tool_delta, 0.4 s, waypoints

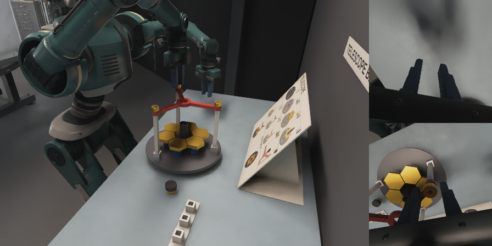R -20 346 898, 2 100 -1, 45 1 89, 33. L 106 472 1098, 0 100 0, 65 0 -76, 28. Base. Camera 1382, 1 50 87, 100 -1 0

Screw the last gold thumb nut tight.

R500500501500499399500 L500500500 B500500500
